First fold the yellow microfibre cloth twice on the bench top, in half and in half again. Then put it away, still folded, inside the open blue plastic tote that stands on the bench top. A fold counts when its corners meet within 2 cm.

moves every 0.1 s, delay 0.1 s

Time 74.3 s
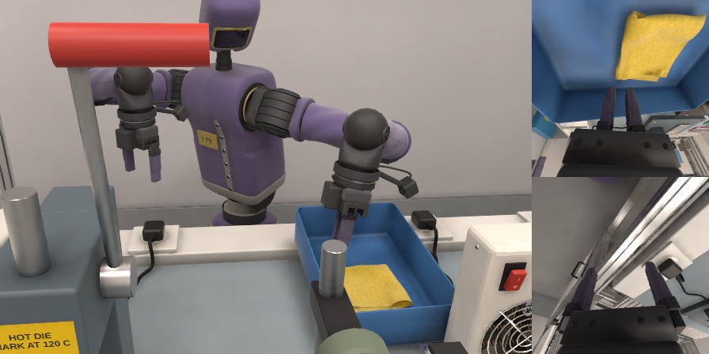C523 R441590461500600500578500438068e409557504 L530598409485598489513491401014e557571463

L502505471503500499500
L502505469503500498500
L502505471504500498500
L501504476503500498500
L501503482502500498500
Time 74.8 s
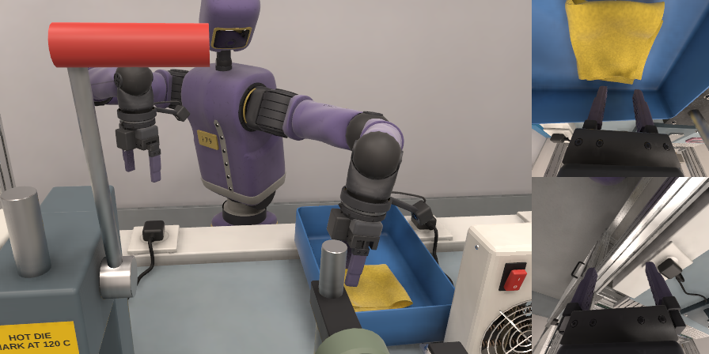C523 R441590460500600500578500438068e409557504 L531601392487599497513498401036e544563450

L501502488502500498500
L500501494
hold
hold
hold
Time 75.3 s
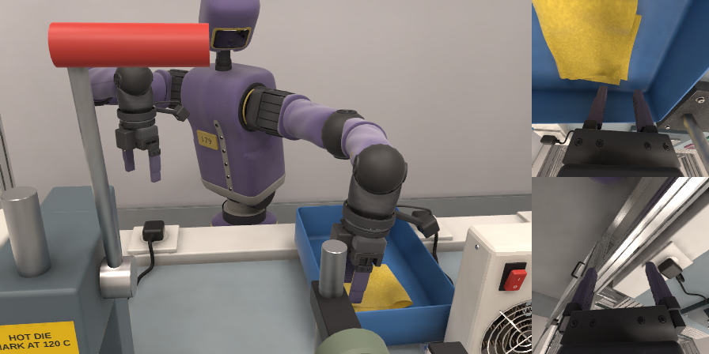C523 R441590461500600500578500438068e409557504 L531602388488599499512500401036e535562445

hold
L499499504
L498498505
L499498505
hold
hold
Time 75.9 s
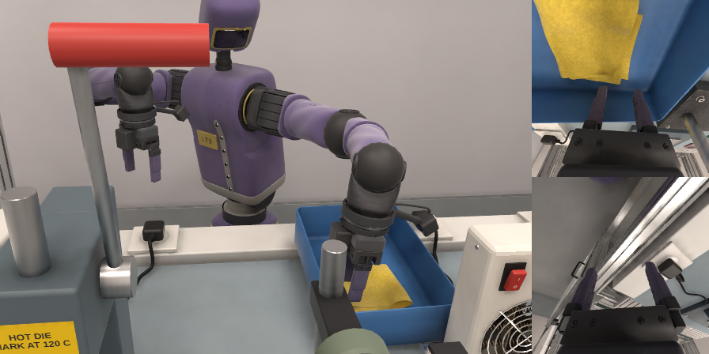C523 R441590461500600500578500438068e409557504 L531602389489599498512500401036e536562446

L504502514502500496497
L509505524504500492496
L511508525504500490500
L510511522505500489497
L507511517505500491500
